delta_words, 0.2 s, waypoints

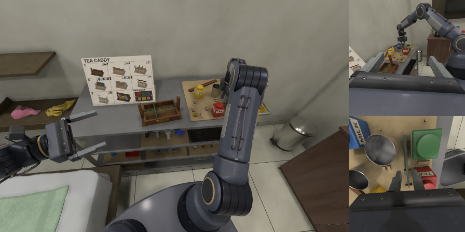R 304 599 629, -1 100 0, 13 0 -99, 26. L -242 362 245, 87 7 49, 47 20 -86, 110. Base. Camera 692, 0 77 63, 100 0 0

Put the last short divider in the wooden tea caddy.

R down 6 tipaway 0 L right 0 tipaway 0 B500500500
